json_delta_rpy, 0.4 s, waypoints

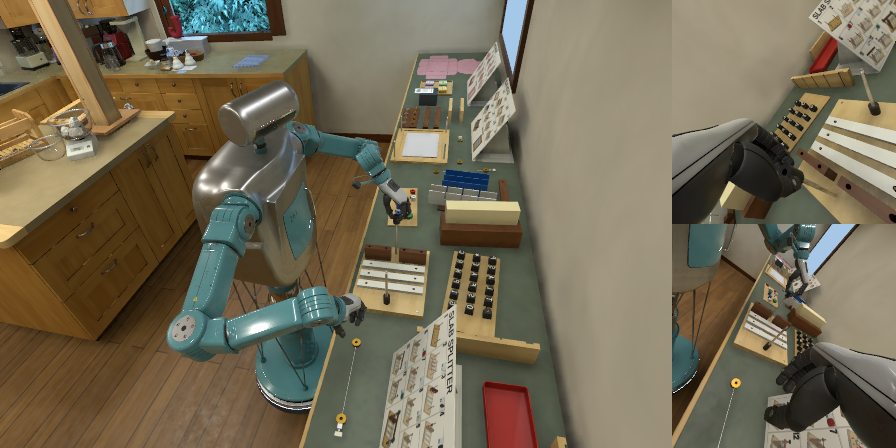R 374 -359 1073, 0 0 -100, 42 91 0, 32, tips 15 23 125, 21 71 126, 4 70 125. L 432 113 1060, 1 1 -100, -94 34 0, 13, tips 15 -31 124, 21 -59 125, 4 -59 126. Base. Camera 566 -921 1893, -25 73 -63, 96 25 -9

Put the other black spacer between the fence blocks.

{"right": {"position": {"x": 0.4, "y": 0.2, "z": -0.4}, "rotation": {"roll": -0.3, "pitch": -0.1, "yaw": 0.6}, "thumb": {"thumb_x": 0.1, "thumb_y": -0.2, "thumb_z": 0.0}, "index": {"index_x": 0.0, "index_y": 0.8, "index_z": 0.0}, "middle": {"middle_x": 0.0, "middle_y": -0.2, "middle_z": 0.0}}, "left": {"position": {"x": -0.1, "y": -0.1, "z": -8.2}, "rotation": {"roll": -0.4, "pitch": -0.3, "yaw": 0.0}, "grip": 0.00, "thumb": {"thumb_x": -0.9, "thumb_y": -11.6, "thumb_z": -3.2}, "index": {"index_x": 0.3, "index_y": 4.0, "index_z": -1.2}, "middle": {"middle_x": 0.8, "middle_y": 8.6, "middle_z": -3.5}}, "base": {"forward": 0.1, "left": -0.2, "turn_left": 0.0}}
